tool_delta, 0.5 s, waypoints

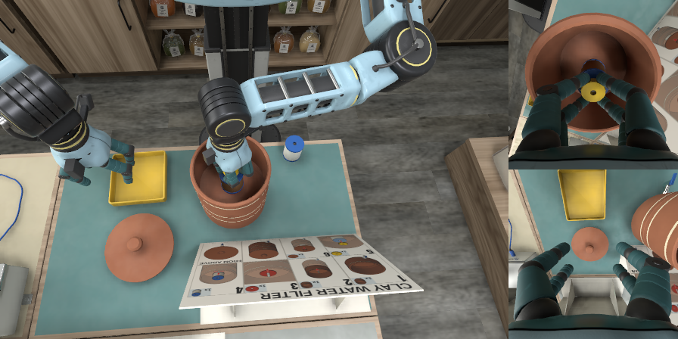R -266 537 227, 0 100 0, 100 0 7, 62, tips 18 -39 131, 19 39 131, -19 39 131, -19 -40 131. L -33 589 257, 0 100 0, 58 0 -82, 8, tips 19 12 130, 19 -12 130, -19 -12 131, -19 13 130. Base. Camera 818, 3 92 40, 100 -3 0

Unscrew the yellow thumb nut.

R500500500500500500501t500500500i500500500m500501500r500499500 L500500498500500395492t500492497i500514494m500514494r500486494 B500500500
